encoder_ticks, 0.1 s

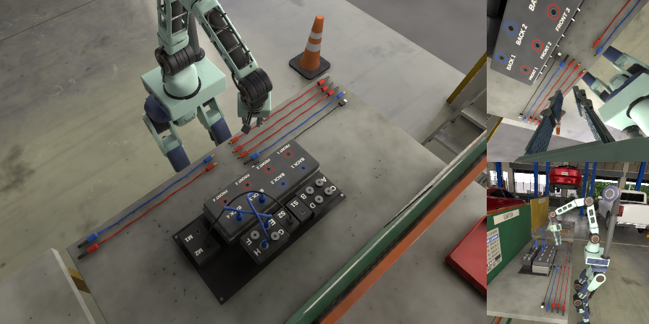R joints -4 12 -3 109 13 74 36, 386 63 285, -24 19 -95, -64 -77 1, 27. Torso joints 381. Base. Camera 881 -370 1161, -39 31 -87, 63 78 -1
1999,2180,2008,3292,2190,2885,2455,27,381,0,0,2048

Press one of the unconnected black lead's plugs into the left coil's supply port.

1972,2204,2028,3281,2255,2886,2538,27,381,0,0,2048
